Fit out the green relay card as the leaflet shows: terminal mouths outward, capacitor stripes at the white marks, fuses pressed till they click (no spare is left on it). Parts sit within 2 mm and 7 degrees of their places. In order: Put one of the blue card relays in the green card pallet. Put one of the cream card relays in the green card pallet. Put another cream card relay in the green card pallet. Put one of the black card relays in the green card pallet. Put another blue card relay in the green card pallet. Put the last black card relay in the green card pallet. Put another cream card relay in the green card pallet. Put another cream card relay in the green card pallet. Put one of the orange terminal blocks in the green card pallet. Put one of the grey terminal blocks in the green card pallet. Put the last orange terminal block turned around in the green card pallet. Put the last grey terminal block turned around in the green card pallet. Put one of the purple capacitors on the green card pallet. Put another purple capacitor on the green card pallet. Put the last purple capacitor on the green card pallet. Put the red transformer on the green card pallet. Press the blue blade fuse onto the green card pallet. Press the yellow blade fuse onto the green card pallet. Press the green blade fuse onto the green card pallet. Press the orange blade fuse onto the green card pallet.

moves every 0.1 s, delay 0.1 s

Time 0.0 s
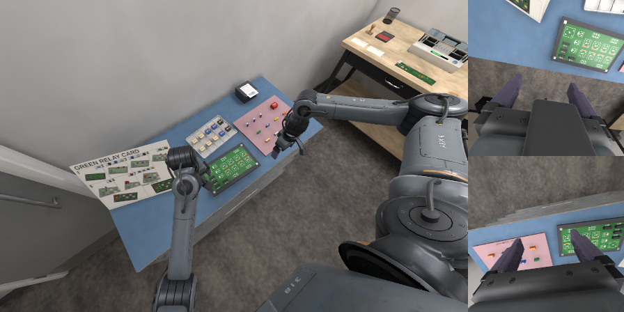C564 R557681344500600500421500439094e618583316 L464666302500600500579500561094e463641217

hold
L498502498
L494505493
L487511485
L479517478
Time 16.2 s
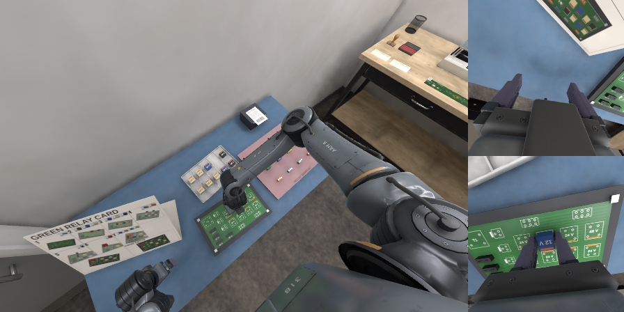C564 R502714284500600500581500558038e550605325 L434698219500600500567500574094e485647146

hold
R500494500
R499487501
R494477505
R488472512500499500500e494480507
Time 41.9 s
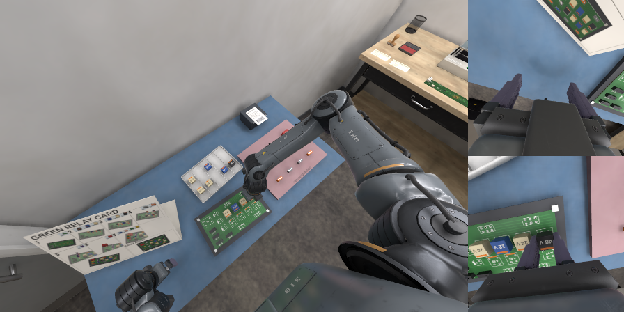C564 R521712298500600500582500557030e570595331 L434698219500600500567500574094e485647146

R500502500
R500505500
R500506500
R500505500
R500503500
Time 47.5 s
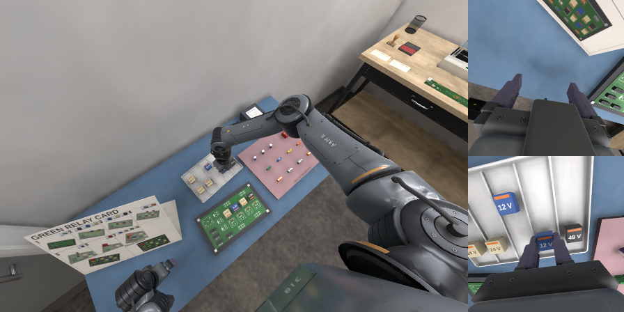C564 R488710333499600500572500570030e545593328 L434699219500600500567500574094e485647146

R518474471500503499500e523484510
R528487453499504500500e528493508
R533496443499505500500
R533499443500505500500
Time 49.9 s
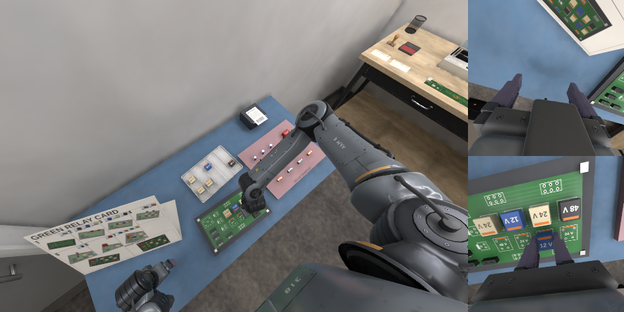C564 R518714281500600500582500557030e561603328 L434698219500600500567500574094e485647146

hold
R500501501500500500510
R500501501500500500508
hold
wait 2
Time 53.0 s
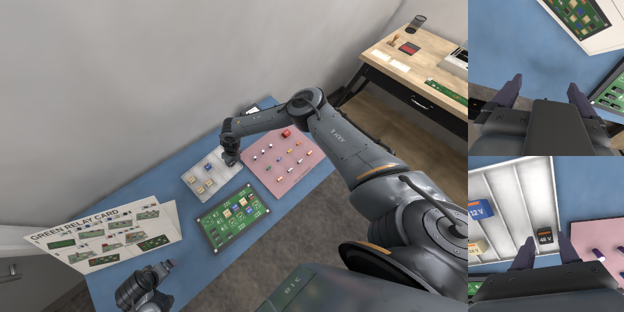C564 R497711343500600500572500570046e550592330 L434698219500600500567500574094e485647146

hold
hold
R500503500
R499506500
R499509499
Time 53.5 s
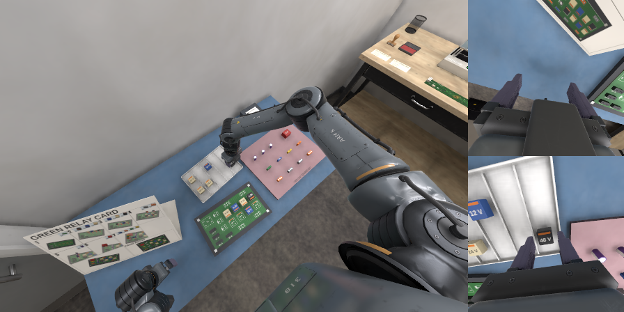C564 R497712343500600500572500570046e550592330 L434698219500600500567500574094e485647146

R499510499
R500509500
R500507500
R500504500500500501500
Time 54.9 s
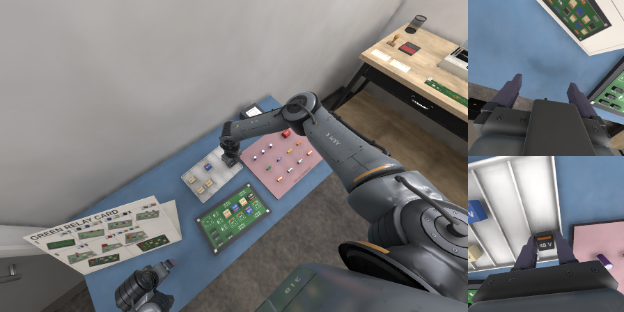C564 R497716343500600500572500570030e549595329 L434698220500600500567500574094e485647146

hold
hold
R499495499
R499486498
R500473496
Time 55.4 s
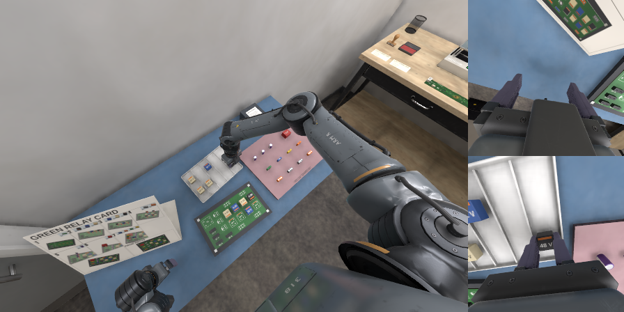C564 R497715343500600500572500570030e550593330 L433698219500600500567500574094e485647146

R501465489500501500500
R501472468499502500500
R501486446499503500500
R501496435500504500500e502501500
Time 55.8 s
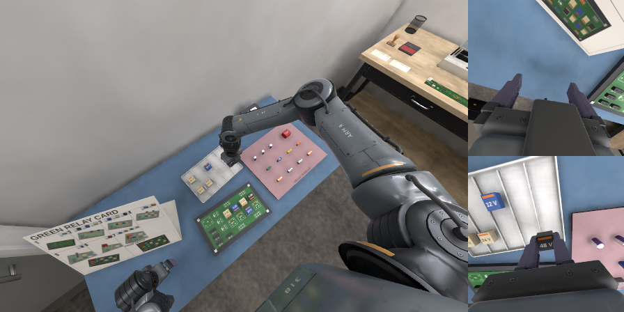C564 R497702333499600500573501568030e556587332 L434698220500600500567500574094e485647146

R502499434500504499500
R502500435499504499500
R502501434499504500500
R501501434500503500500
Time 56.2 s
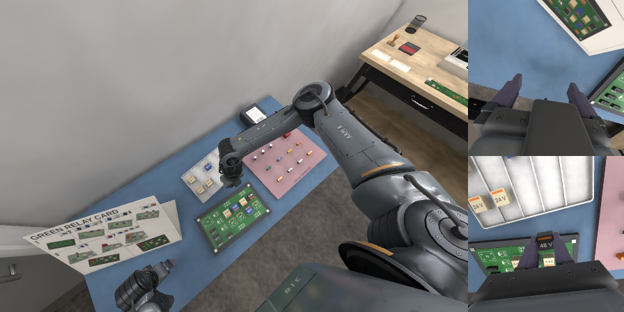C564 R498702304500600500578500563030e552592330 L434698220500600500567500574094e485647146

R501500436500503500500
R501501441500504500500e473516487
R502505448500503500500
R501513464500502500500
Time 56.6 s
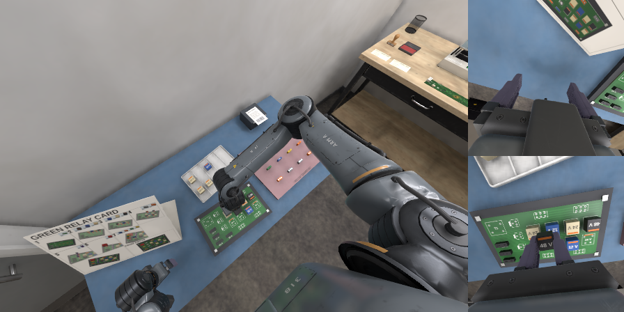C564 R499702276499600500581500559030e541599325 L434698219500600500567500574094e485647146

R500521479
R500520491
R500515497
R500508500
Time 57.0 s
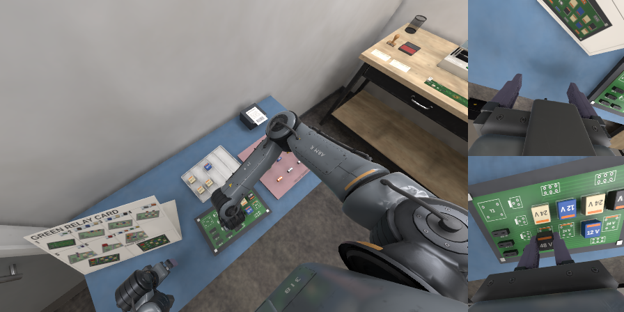C564 R499710268500600500582500558030e538606320 L434698219500600500567500574094e485647146

hold
hold
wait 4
R500503501
R500505501
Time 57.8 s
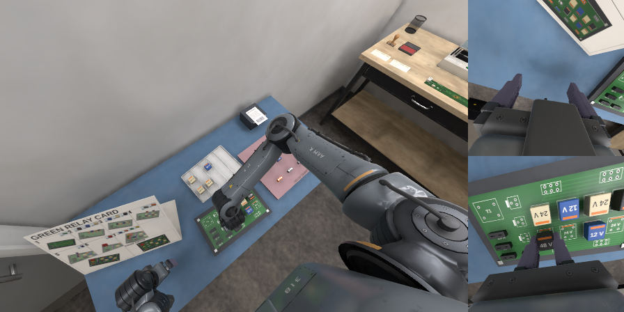C564 R499712268499600500582500558030e539607320 L434698219500600500567500574094e485647146

R501506500499501499500
R500505500
R500506500500500500500
hold
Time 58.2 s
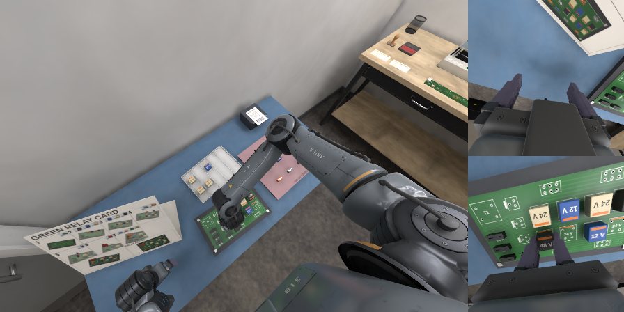C564 R499713268500600500582500557030e539607320 L434699220500600500567500574094e485647146

hold
R500503500
R500501499
hold
R501501498
R502501499
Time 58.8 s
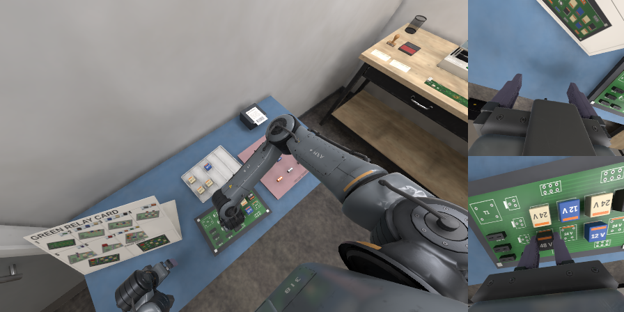C564 R499713268500600500582500557030e539607320 L434698220500600500567500574094e485647146

R502501501
R500501501
R499501502
R499500501
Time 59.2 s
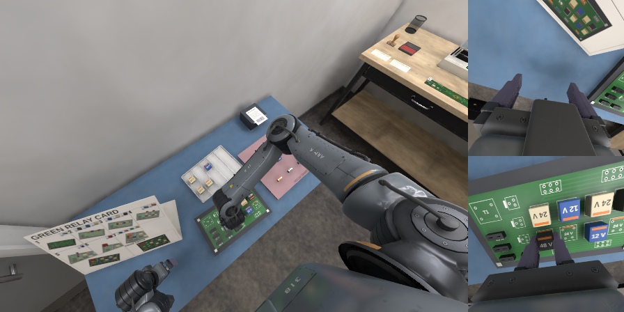C564 R499713268500600499582500558030e539607320 L434698219500600500567500574094e485647146

R498499500
R499500499
R500500499
R501502499
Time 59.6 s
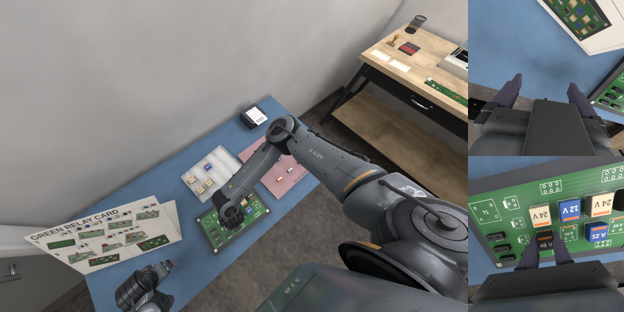C564 R499713268500600500582500557030e538608320 L434698220500600500567500574094e485647146

R500504500
hold
hold
R500501500500500500510
R500501500500500500508
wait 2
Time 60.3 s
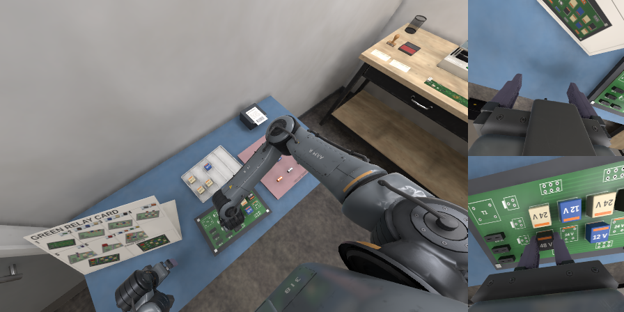C564 R499714268500600500582500557030e539608320 L434698219500600500567500574094e485647146

hold
hold
hold
hold
R500494500
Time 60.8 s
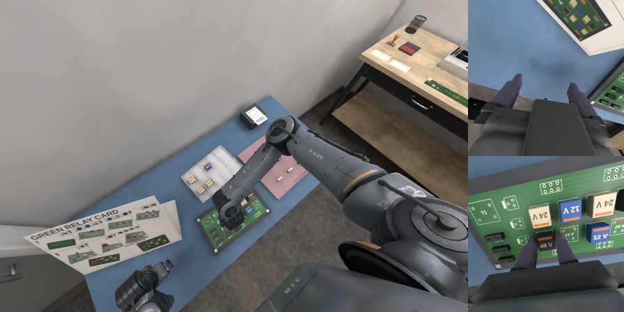C564 R499714268500600500582500557038e539608319 L434698219500600500567500574094e485647146

R499486502
R493476508500499500500
R484472515500498500500
R469481528500497500500e489478506
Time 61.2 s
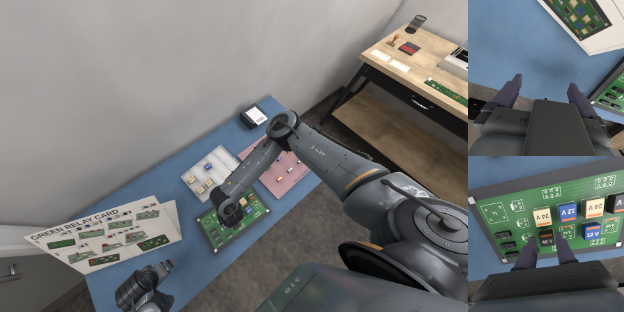C564 R495705271500600500581500559038e538602322 L434698220500600500567500574094e485647146

R457494539500495500508
R452499544500495500500
R451500544500495500500
R452501544500495500500
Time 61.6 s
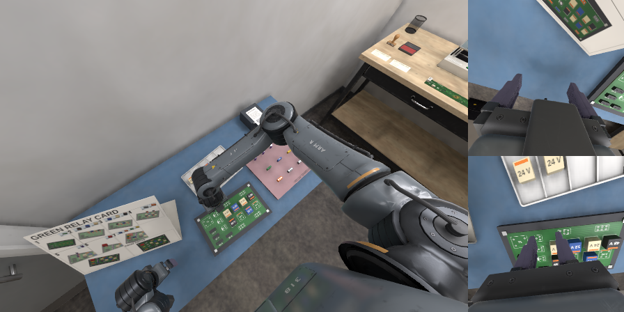C564 R475703289500600500576500564038e530596321 L434698219500600500567500574094e485647146

R455502542500495500500
R464508534500496500500
R474516524501497501500
R487519512
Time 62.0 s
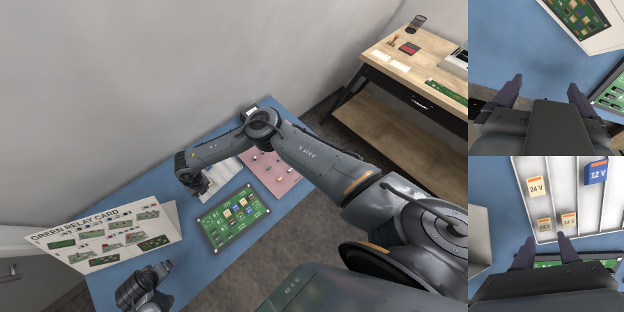C564 R459707304500600499572500569046e519597314 L433698219500600500567500574094e485647146

R496516504
R500509501
R500502500500500500500
hold
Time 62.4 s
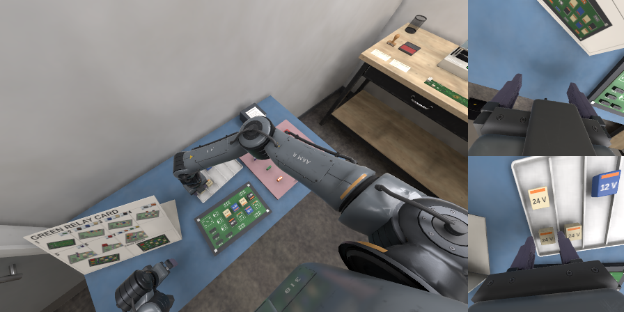C564 R457711306500600500572500570046e518599312 L434698219500600500567500574094e485647146

hold
R501501500
hold
hold
hold
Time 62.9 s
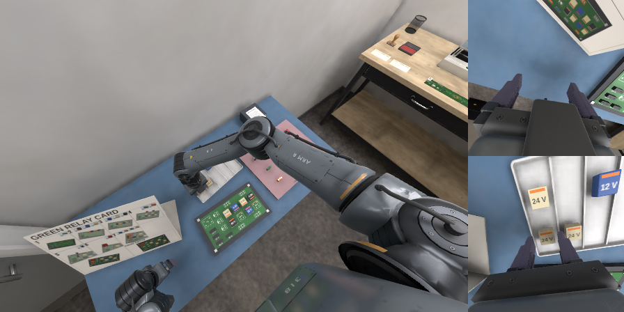C564 R458711306500600500572500570046e518599312 L434698219500600500567500574094e485647146

R500502500
R501505500
R501508500
R501510501
R501509501
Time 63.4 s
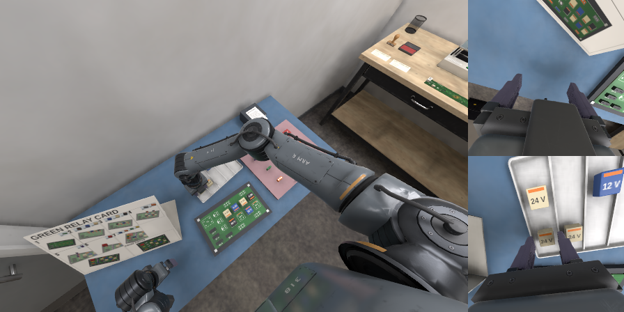C564 R458714306500600500572500569046e517601310 L434698219500600500567500574094e485647146

R501507501
hold
hold
R500501500501500500475
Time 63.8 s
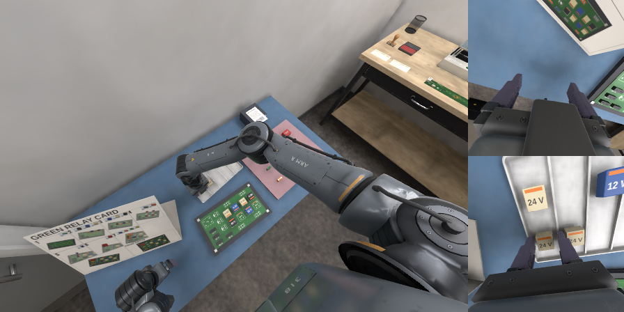C564 R458716306500600499572501570046e517602310 L434698219500600500567500574094e485647146

hold
hold
hold
R501501500
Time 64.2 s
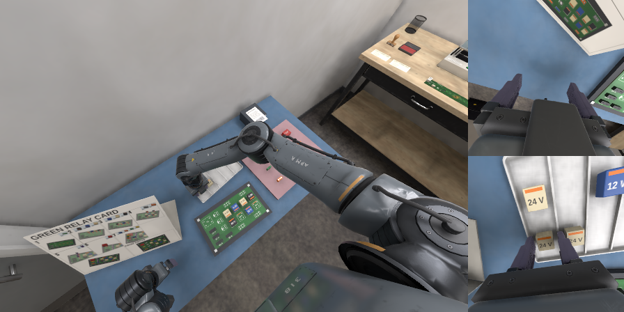C564 R458716306500600500572500570032e517602310 L433698219500600500567500574094e485647146

hold
hold
hold
R500494500
R501486499
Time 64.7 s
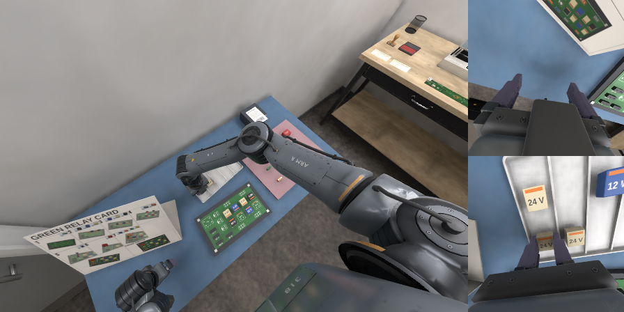C564 R458716306500600500572500570030e518602310 L434698219500600500567500574094e485647146

R503474498e506481514
R509465494499501500500
R527473484499503499500
R545486473500504499500
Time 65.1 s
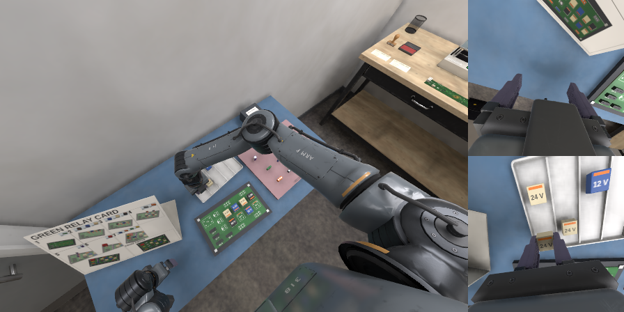C564 R461704304499600500573500569030e524594319 L433698220500600500567500574094e485647146

R554495466500504500500
R554498465500505500500
R554500465500505500500e529505510
R553501466499505500500e526505507
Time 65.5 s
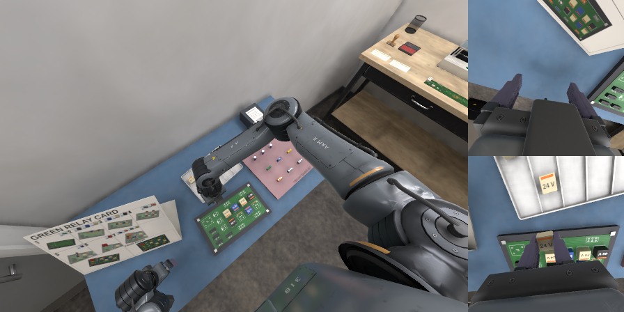C564 R485702289499600501578500563030e539595326 L434698220500600500567500574094e485647146

R549503469499504499500
R543506473500503499500
R530513481500503500500
R518521489
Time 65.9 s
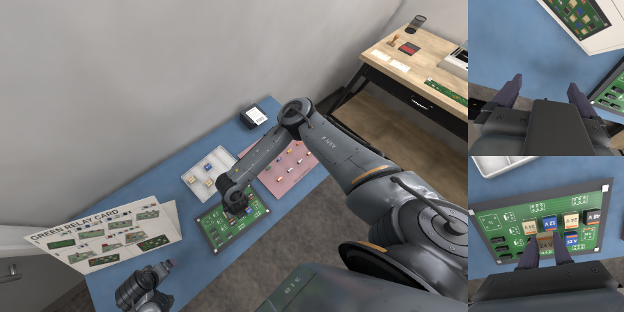C564 R505704276500600501581500559030e548600326 L434698219500600500567500574094e485647146

R507520496
R501515499
R500508500
hold
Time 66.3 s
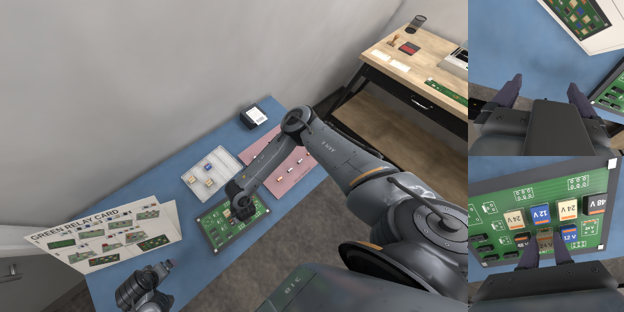C564 R509712275500600500582500558030e549604325 L434698219500600500567500574094e485647146

R500500500
hold
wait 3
R499502500
R499505500
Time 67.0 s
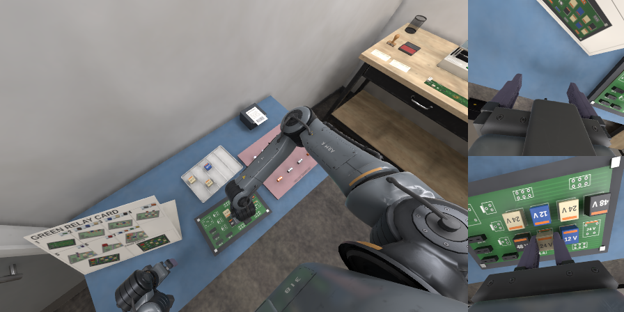C564 R509712275500600500582500558030e549605325 L434698219500600500567500574094e485647146

R500506500
R500505500
hold
hold
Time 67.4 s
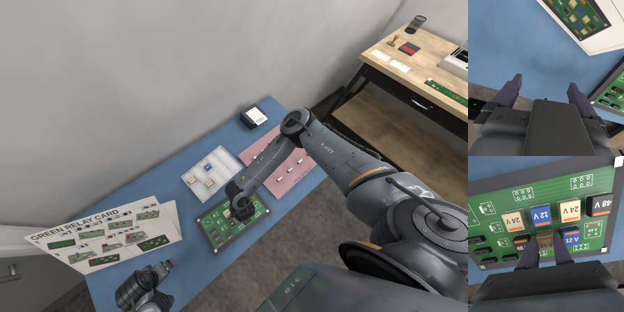C564 R508713274500600500582500558030e549605324 L434699220500600500567500574094e485647146

R500503500
R501501500
R501501501
R502502501
R501503501
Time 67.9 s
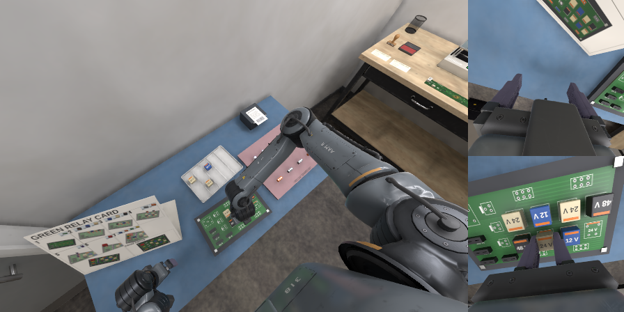C564 R508713275500600500582500558030e550605325 L434698219500600500567500574094e485647146

R500504500
hold
hold
R500501500500500500510
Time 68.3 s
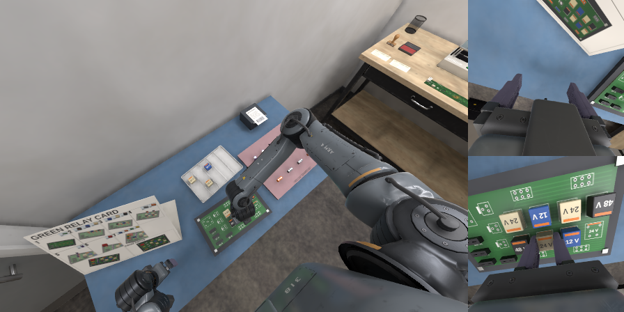C564 R509714275500600500582500558030e550606324 L434698219500600500567500574094e485647146

R500501500500500500508
hold
hold
hold
R500500500
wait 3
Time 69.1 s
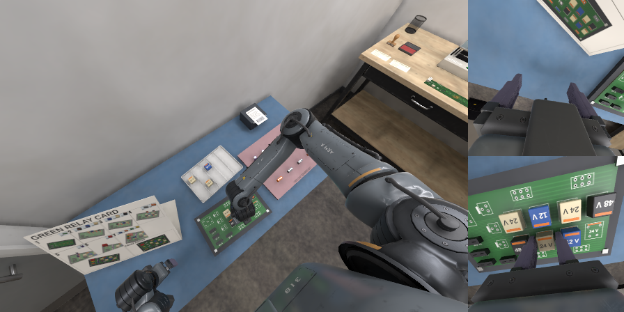C564 R509714275500600500582500558038e550606324 L434698219500600500567500574094e485647146

R500493500
R499485501
R492477508
R483472517500498499500e492478508
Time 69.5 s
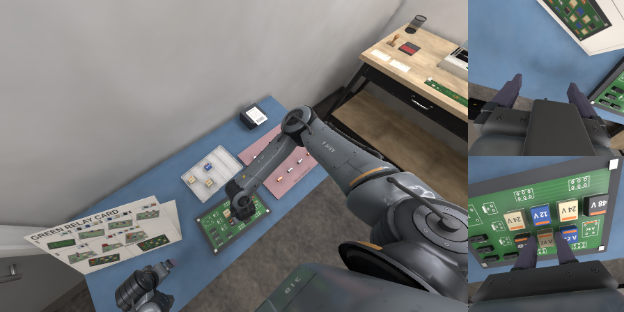C564 R507708276499600500582500558038e550602326 L434699219500600500567500574094e485647146

R470481531500496499500e487478506
R459494542500495500508e485484502
R454500547500495500500e481490498
R453500548500495500500e477491496
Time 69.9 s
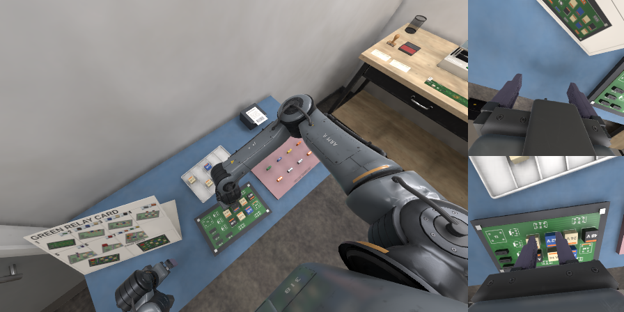C564 R491703293500600500578500563043e543595327 L434698219500600500567500574094e485647146

R454500546500495500500e474492493
R456501544500495500500
R464509536500496500500
R475516526
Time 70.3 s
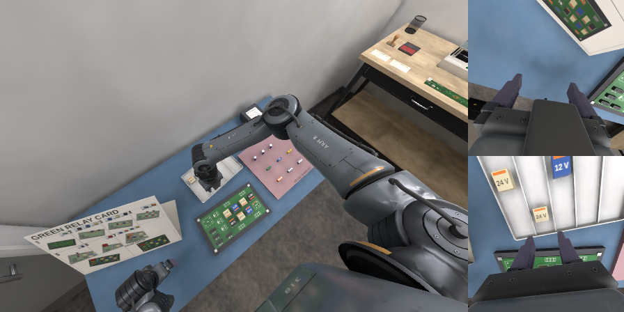C564 R472705312501600500573500569046e531594323 L433699220500600500567500574094e485647146

R487518514501499501500
R496516505
R500509501
R501503500500500500500
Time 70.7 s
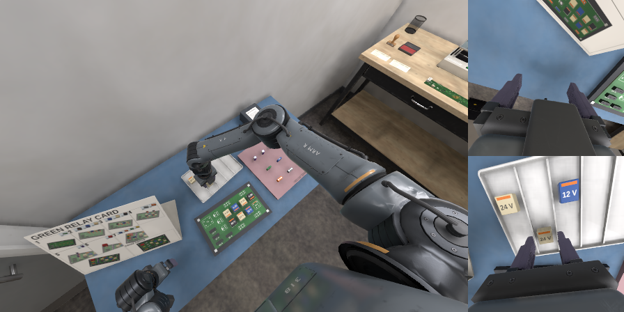C564 R468711315500600500572500569046e527597319 L434699219500600500567500574094e485647146

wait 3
R500500500
hold
hold
R500502500
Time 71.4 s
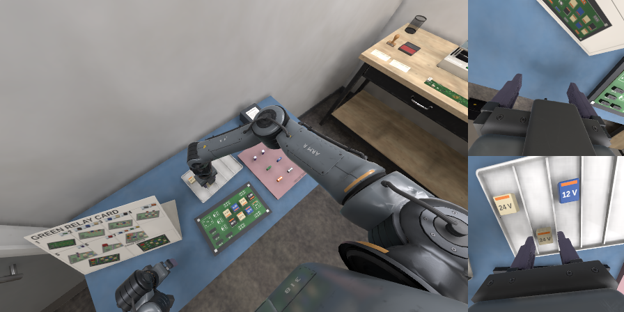C564 R468712315500600500572500569046e527597319 L434699219500600500567500574094e485647146

R499505499
R499509499
R499511499
R499509500
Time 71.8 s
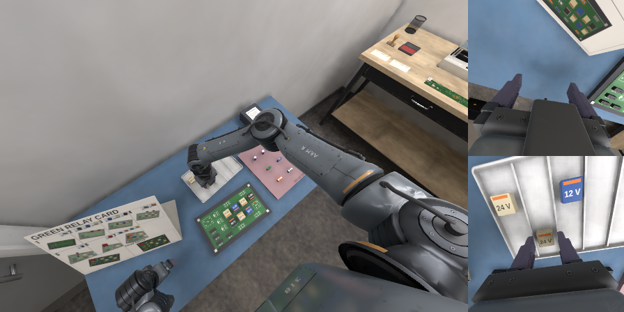C564 R468715315500600500572500569046e526600317 L434699219500600500567500574094e485647146

R500506500
R500503500
R500501500
hold
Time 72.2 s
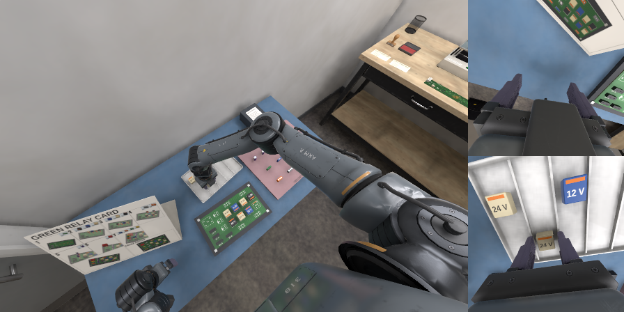C564 R468717315500600500572500569046e525601316 L434699219500600500567500574094e485647146

R500500500500500500475
hold
hold
hold
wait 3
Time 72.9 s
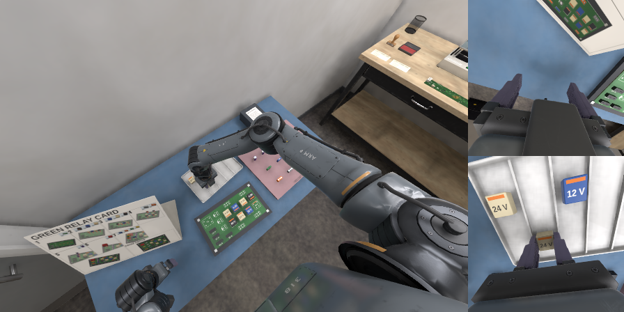C564 R468717315500600500572500569030e525601316 L434699219500600500567500574094e485647146

hold
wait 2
R500495500
R500487500
R502476500
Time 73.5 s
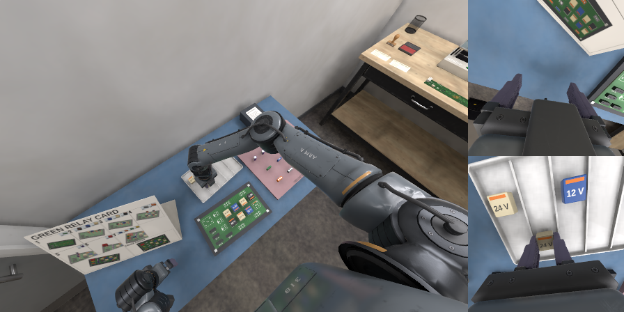C564 R468714315500600500572500569030e526599318 L434699219500600500567500574094e485647146

R507469497500501500500
R525473489500502500500
R542482481500503500500e535486521
R552492476499504500500
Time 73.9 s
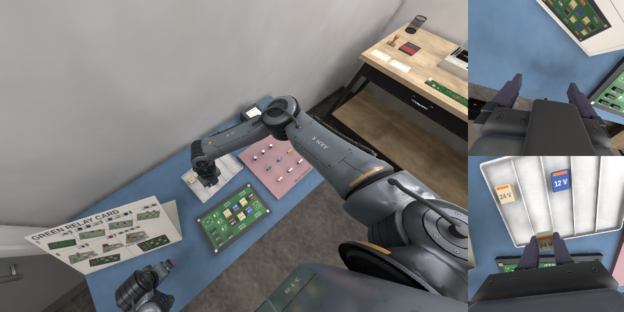C564 R478703310500600501574500567030e537592326 L434699219500600500567500574094e485647146

R554498474499504500500
R555501474499504499500
R556501474500504499500
R555500475500504500500
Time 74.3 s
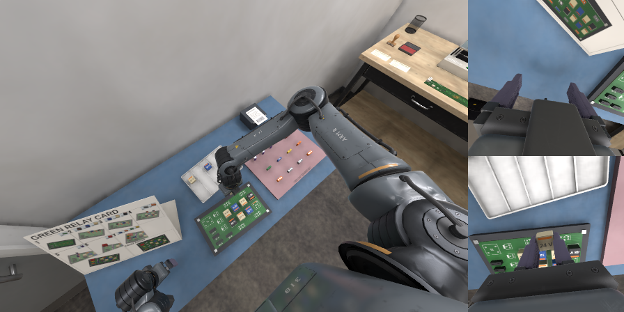C564 R503702299500600500578500562030e556592331 L434698219500600500567500574094e485647146

R554501475499503500500
R548503478500503499500e532503500
R538507482500503499500e526504499
R526515488500502500500e517507497
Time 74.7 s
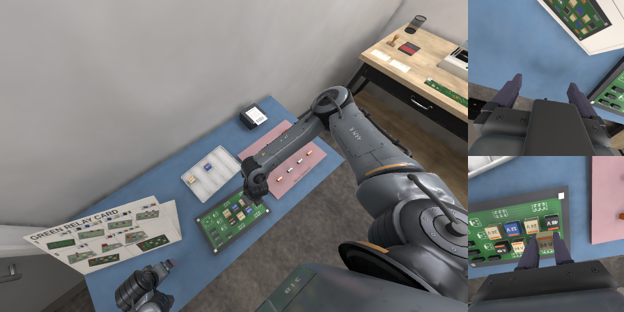C564 R524703290500600500581500558030e571594331 L433698219500600500567500574094e485647146

R515521494500501500500
R506519497
R501514499
R500507500
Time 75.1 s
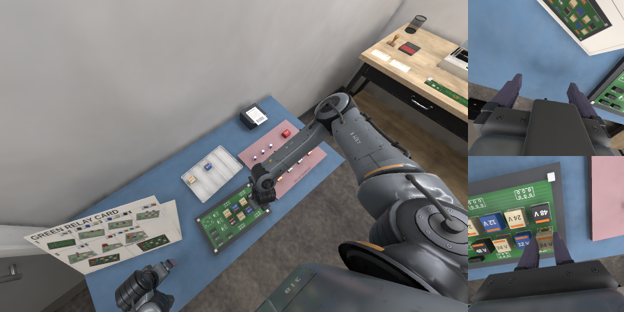C564 R528711288500600500582500558030e573598330 L434698219500600500567500574094e485647146

hold
hold
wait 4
R500502501
R500505501
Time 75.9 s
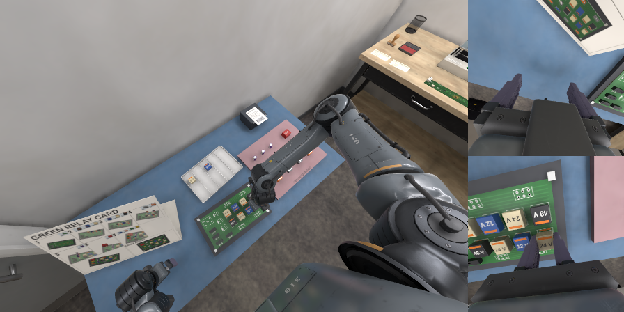C564 R528712288500600500582500558030e573598330 L434698219500600500567500574094e485647146

R500506500499500500500
R500505500
R500505500
hold
hold
